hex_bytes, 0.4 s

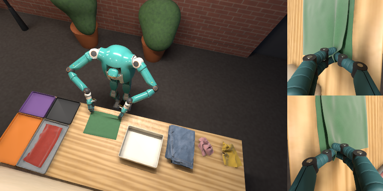R -480 1645 698, 20 74 -65, -18 -62 -76, 0, tips 0 -5 146, 12 1 145, -12 7 148. L -175 1647 627, -47 73 -49, 18 62 76, 0, tips 0 3 146, 12 -4 147, -12 -5 147. Base. Camera 2483, 5 87 48, 100 -5 0

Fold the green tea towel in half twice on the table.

80675B81F810801806FF08008008008008008008008008008088948217F17FF7FAFFF800800800800800800800800800800800800
